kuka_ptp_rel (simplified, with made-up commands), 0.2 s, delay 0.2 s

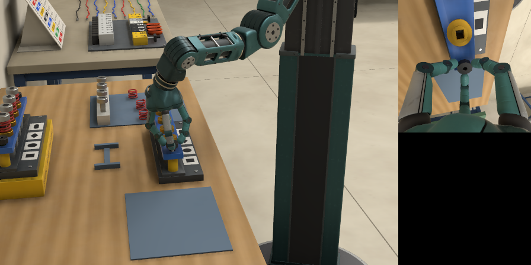R joints 39 34 61 -29 -82 -113, 447 -335 950, 4 15 -99, 26 95 15, 31, tips 0 -24 151, 21 12 151, -20 12 151. Torso joints 832. Base. Camera 1895 69 1627, -89 -20 -40, -22 98 -1

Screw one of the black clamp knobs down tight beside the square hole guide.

PTP_REL {A1 1.24, A2 -1.22, A3 2.04, A4 9.65, A5 4.28, A6 -20.35}
GRIP(30.0)
